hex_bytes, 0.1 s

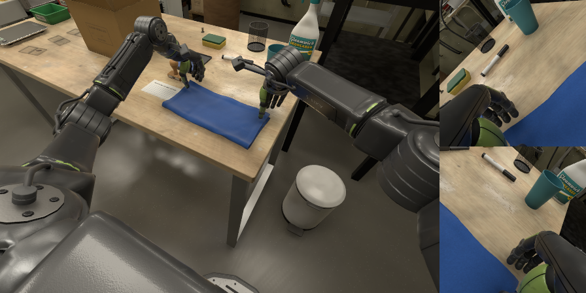R 134 436 504, -9 100 -3, 30 5 95, 39, tips 15 20 125, 22 73 126, 4 74 125, -12 74 122, -28 74 110. L -92 428 641, 1 100 1, -67 1 -74, 39, tips 15 -20 124, 22 -74 125, 4 -74 125, -13 -74 122, -28 -74 110. Camera 1344, 0 78 63, 100 0 0

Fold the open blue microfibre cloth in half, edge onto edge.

7FF80482280080080090C8008008008008008008008008008008008008008008008077FF833800800800906800800800800800800800800800800800800800800800
